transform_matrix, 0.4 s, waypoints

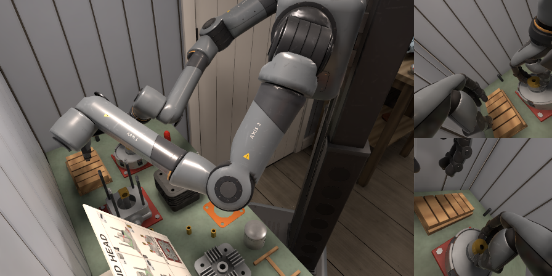R 541 140 78, 0 0 -100, 93 -36 0, 28, tips 16 24 124, 26 69 125, 6 67 124, -14 43 56. L 600 280 159, 13 -11 -99, -75 65 -17, 30, tips 17 -24 123, 26 -70 125, 6 -70 124, -13 -40 67. Base. Camera 103 783 743, 20 -72 -66, -97 -25 -2
right matrix: 0.357 0.934 0.004 0.541 0.934 -0.357 0.003 0.140 0.004 0.003 -1.000 0.078; gripper: 0.028; thumb: 0.016 0.024 0.124; index: 0.026 0.069 0.125; middle: 0.006 0.067 0.124; ring: -0.014 0.043 0.056
left matrix: -0.655 -0.745 0.127 0.600 -0.756 0.645 -0.110 0.280 0.000 -0.168 -0.986 0.159; gripper: 0.030; thumb: 0.017 -0.024 0.123; index: 0.026 -0.070 0.125; middle: 0.006 -0.070 0.124; ring: -0.013 -0.040 0.067
base: 0.000 0.000 0.000

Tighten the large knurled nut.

right matrix: 0.359 0.933 0.001 0.541 0.933 -0.359 -0.002 0.140 -0.002 0.001 -1.000 0.078; gripper: 0.033; thumb: 0.016 0.020 0.124; index: 0.026 0.072 0.125; middle: 0.006 0.071 0.124; ring: -0.013 0.042 0.056
left matrix: -0.655 -0.745 0.127 0.600 -0.756 0.645 -0.111 0.280 0.001 -0.168 -0.986 0.159; index: 0.025 -0.070 0.125; ring: -0.014 -0.040 0.067
